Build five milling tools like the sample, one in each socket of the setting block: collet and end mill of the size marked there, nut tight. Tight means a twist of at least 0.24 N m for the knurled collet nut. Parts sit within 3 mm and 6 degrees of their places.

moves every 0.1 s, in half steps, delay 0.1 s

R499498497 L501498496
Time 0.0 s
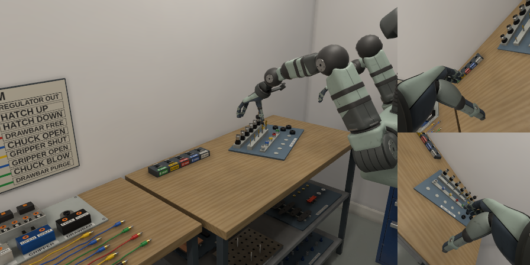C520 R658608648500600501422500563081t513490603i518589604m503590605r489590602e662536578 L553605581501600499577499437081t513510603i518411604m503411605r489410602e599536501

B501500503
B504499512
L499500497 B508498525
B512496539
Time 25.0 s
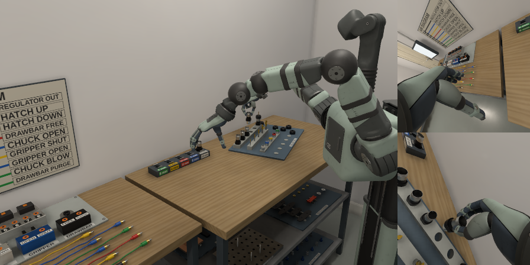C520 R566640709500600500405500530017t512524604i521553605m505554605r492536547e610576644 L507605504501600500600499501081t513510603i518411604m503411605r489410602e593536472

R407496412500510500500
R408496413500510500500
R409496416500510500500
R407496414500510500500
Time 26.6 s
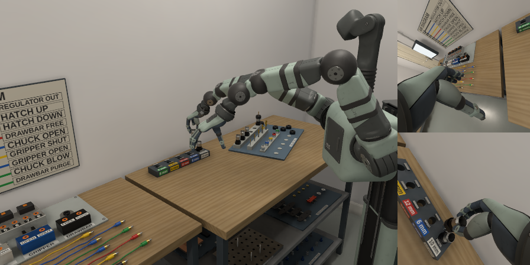C520 R488642642501600501416500555017t513524604i521553605m505554605r492536547e565569590 L507605504501600500600499501081t513510603i518411604m503411605r489410602e594536472

R489546486
R498528493
hold
hold
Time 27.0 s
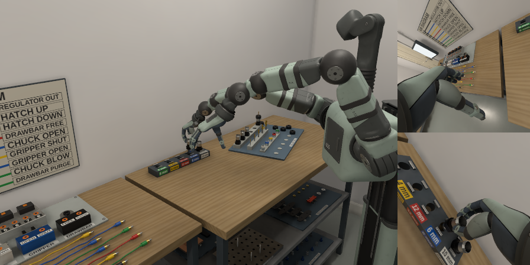C520 R484652638501600500417501556017t513524604i521553605m505554605r492536547e562576590 L507605505501600500600499501081t513510603i518411604m503411605r489410602e594536472

hold
hold
hold
hold
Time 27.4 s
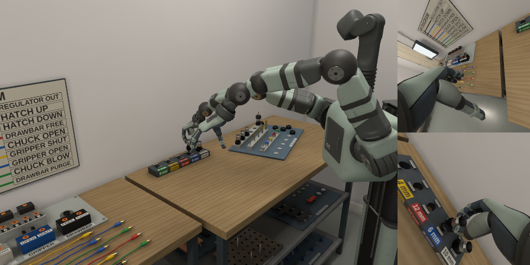C520 R484652638501600500417500556017t513524604i521553605m505554605r492536547e562577590 L507605504501600500600499501081t513510603i518411604m503411605r489410602e594536472

R503496500
hold
Rt503519494i497490497
R504496498
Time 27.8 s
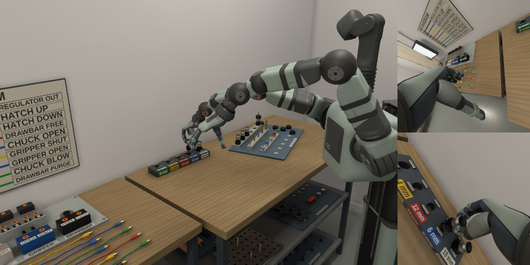C520 R484652638501600500417500556017t513524604i521553605m505554605r492536547e562577590 L507605504501600500600499501081t513510603i518411604m503411605r489410602e594536472

hold
hold
hold
hold
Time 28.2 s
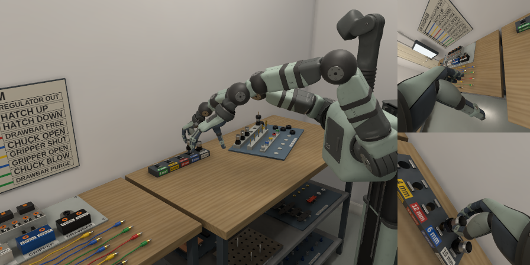C520 R484652638501600500417500556017t514524604i519554605m505554605r492536547e562577590 L507605504501600500600499501081t513510603i518411604m503411605r489410602e594536472

hold
R501504496500496500500t501518494i499489496m500492497
R501510493500492500500
R502514494500492500500
R503510497
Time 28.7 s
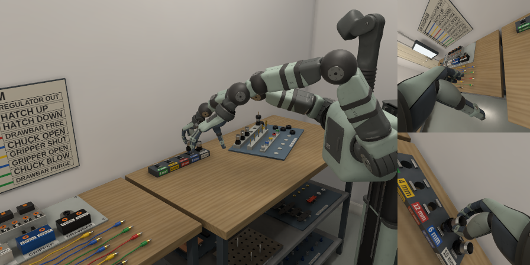C520 R484654638501600500416501554017t513524604i520554605m505554605r492536547e562578590 L507605504501600500600499501081t513510603i518411604m503411605r489410602e594536472

R503512500
R503512500
R506514499
R506514499
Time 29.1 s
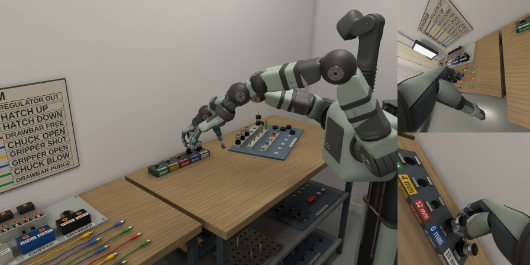C520 R484657638501600500415501552017t513524604i520554605m505554605r492536547e561580591 L507605504501600500600499501081t513510603i518411604m503411605r489410602e594536472

Rt500518494
R503500497
hold
hold
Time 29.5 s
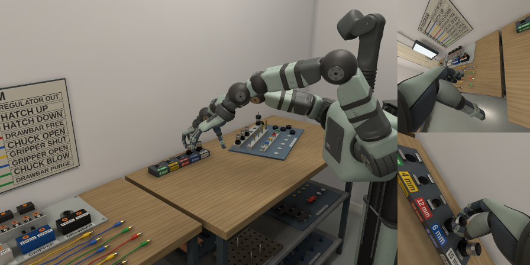C520 R484659638501600500415500552017t513524604i520553605m505554605r492536547e561581591 L507605504501600500600499501081t513510603i518411604m503411605r489410602e594536472

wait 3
R503500500t500510497i499495498m500496498
Rt501500500i500499500m500499500
Rt500499500i500501500m500501500
Rm500501500
Ri500501500m500501500
R503498497t500499500i500501500m500502500
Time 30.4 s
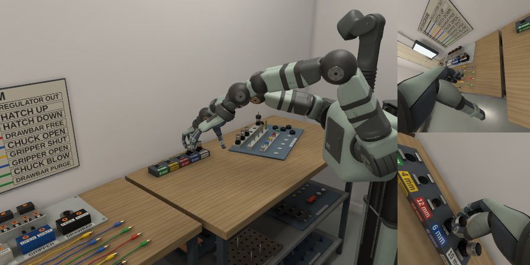C520 R484660638501600500415501552021t513522605i520555605m505555605r492536547e561581591 L507605504501600500600499501081t513510603i518411604m503411605r489410602e594536472

Rt500496500i500505500m500505500
Rt500492500i500509500m500508500r500499504
Rm500507500r500497505
Rt500496500r500498506
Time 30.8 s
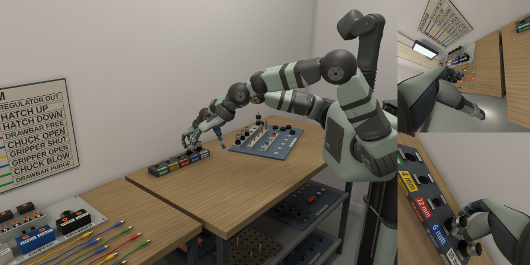C520 R484660638501600500415501552033t513516605i520562605m505561605r492535549e561581591 L507605504501600500600499501081t513510603i518411604m503411605r489410602e594536472

Rt500499500r500499505
hold
Rr500500502
hold
hold
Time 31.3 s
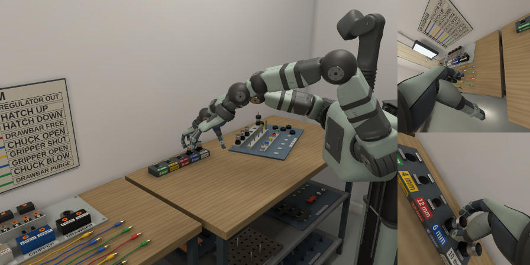C520 R484660638501600500415501552038t513514605i520564605m505564605r492533555e561581591 L507605504501600500600499501081t513510603i518411604m503411605r489410602e594536472

R504478498
R506460499t500499500i500502500m500502500
R513448506502498501500t500497500i500503500m500504500e507474495
R529448516500496500500e510470500
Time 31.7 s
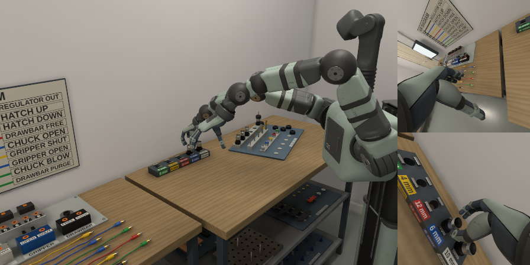C520 R484655638501600500415500552039t513514605i520565605m505565605r492533555e561579591 L507605504501600500600499501081t513510603i518411604m503411605r489410602e594536472

R552462534500492500500
R575478553500488500500
R594492568500486500500
R600496573500484500500
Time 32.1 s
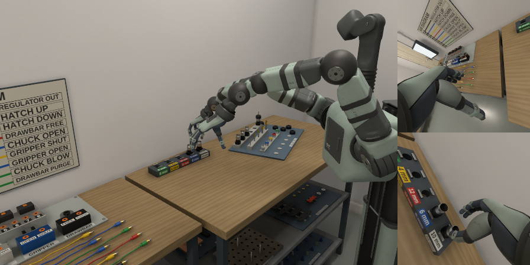C520 R496648647500600501411500547044t513511605i520567605m505568605r492534555e565571592 L507605504501600500600499501081t513510603i518411604m503411605r489410602e594536472

R603498576500482500500
R602496575499482502500
R604496574500484500500
R604496574498484499500
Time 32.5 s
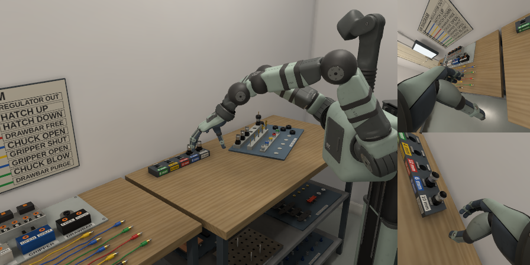C520 R517648663500600501406500535044t513511605i520567605m505568605r492534555e571566604 L507605504501600500600499501081t513510603i518411604m503411605r489410602e594536472

R602496575500482500500
R602498575500482500500
R602496575500482500500
R602496575499484502500
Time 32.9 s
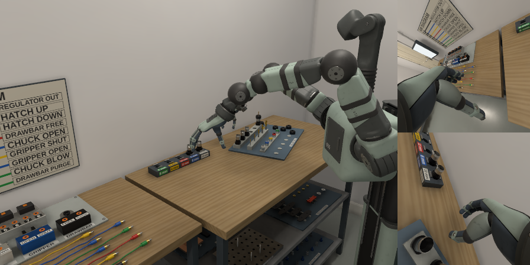C520 R541648682500600501402500522044t513511605i520567605m505568605r492534555e585567625 L507605504501600500600499501081t513510603i518411604m503411605r489410602e593536472

R603496573500484500500
R597498571500484500500
R581502558500486500500
R563508543500490500500
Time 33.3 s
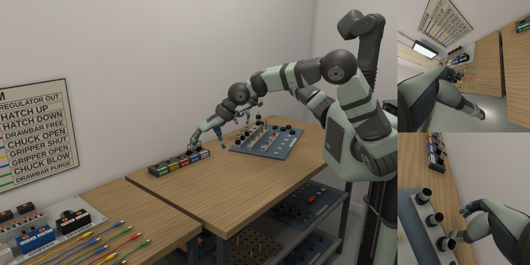C520 R559648695500600501401500512044t513511605i520567605m505568605r492534555e598573637 L507605504501600500600499501081t513510603i518411604m503411605r489410602e593536472

R537516525500494500500
R516520508
R506514499
hold
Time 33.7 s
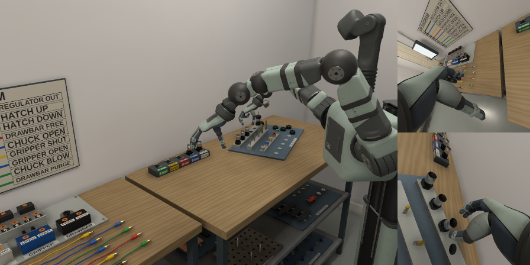C520 R565651700500600500400500508044t513511605i520567605m505568605r492534555e607580644 L507605504501600500600499501081t513510603i518411604m503411605r489410602e593536472

hold
hold
hold
hold
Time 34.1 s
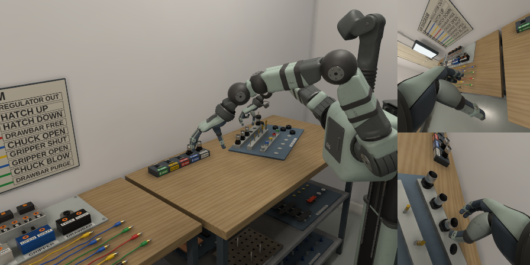C520 R565652700500600500400500508044t513511605i520567605m505568605r492534555e607581644 L507605504501600500600499501081t513510603i518411604m503411605r489410602e593536472

hold
hold
hold
R501498496
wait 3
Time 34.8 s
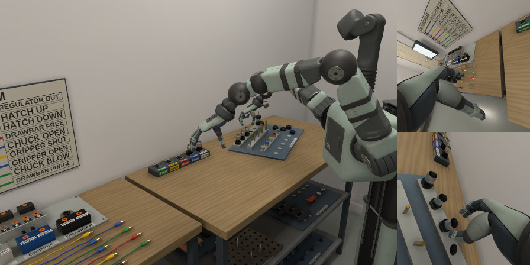C520 R565652700500600500400500508044t513511605i520567605m505568605r492534555e607581644 L507605504501600500600499501081t513510603i518411604m503411605r489410602e593536472

R501514496
R501530493
R502534494
R501528496
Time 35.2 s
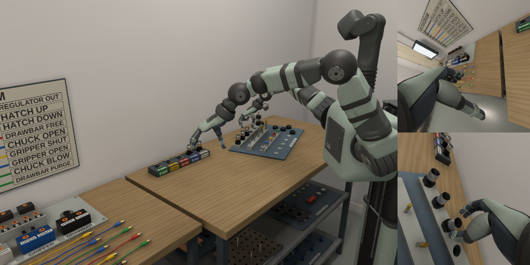C520 R565656700500600500400500508044t513511605i520567605m505568605r492534555e607582644 L507605504501600500600499501081t513510603i518411604m503411605r489410602e593536472

R503516497
hold
hold
Rt500503500i500498500m500498500
Rt500506500i500495500m500495500
